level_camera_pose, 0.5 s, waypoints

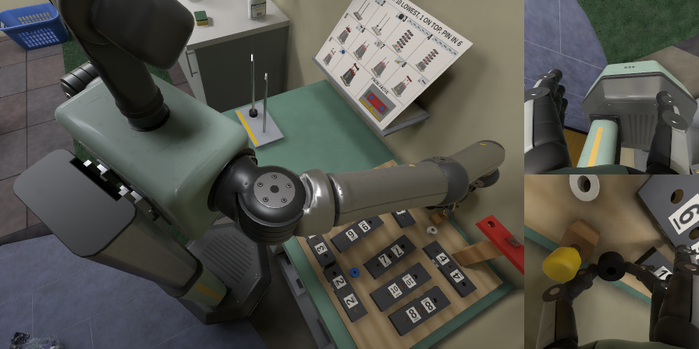R 636 825 375, 4 100 7, -93 1 37, 33, tips 0 -27 144, 23 88 140, 0 24 146, -23 87 141. L -507 1302 462, 0 98 -21, 76 13 63, 126, tips 0 76 145, 23 -74 147, 0 -74 147, -23 -74 147. Base. Camera 1701, 2 86 51, 100 -2 0
R659706344504600507407501537033t500500500i500500500m500500500r500500500 L373826365500598479576513563126t500500500i500500500m500500500r500500500 B500500500

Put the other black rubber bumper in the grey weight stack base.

R633688351503600507407500537018t500510497i500495503m500485496r500502499
